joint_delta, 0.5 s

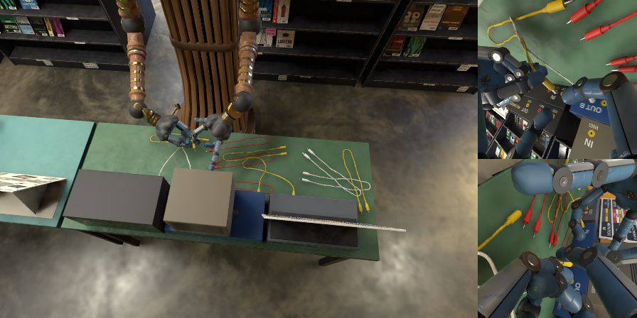R joints -35 -13 23 90 75 -57 -32, 511 30 883, 30 87 -40, 87 -8 49, 0, tips 0 17 153, 10 1 179, 0 -25 111, -10 0 179. L joints -4 -15 5 108 45 -69 -78, 534 80 913, 40 -63 -66, -17 66 -73, 25, tips 0 22 163, 144 0 159, 0 -22 163, -146 0 158. Torso joints 588. Base. Camera 1104 346 2061, -41 -7 -91, -11 99 -3

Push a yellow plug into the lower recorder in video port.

R493481481557386543596500t500503497i484499490m500499502r516501490 L496530519492496417487499t500500500i503500498m500500499r500500500 B500500500
